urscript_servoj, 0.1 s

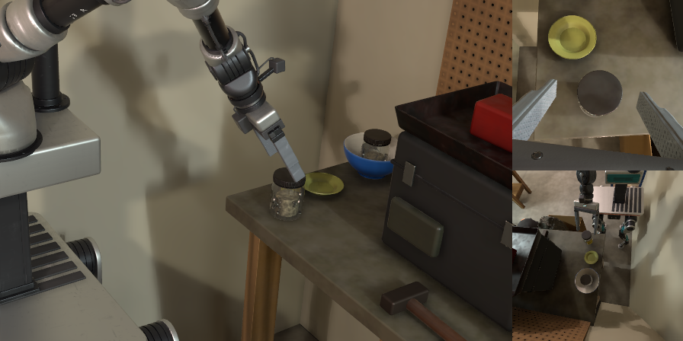R joints -32 49 51 119 -109 27 84, 166 541 125, 9 51 -86, 99 -17 0, 106. Torso joints 330. Camera 1368 -446 931, -70 53 -47, 57 82 7
servoj([-0.5522, 0.8573, 0.8886, 2.0817, -1.9052, 0.4760, 1.4586])
rq_move(43)
set_torso([0.330])

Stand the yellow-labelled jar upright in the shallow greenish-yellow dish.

servoj([-0.5347, 0.8399, 0.8880, 2.1096, -1.8856, 0.4685, 1.4464])
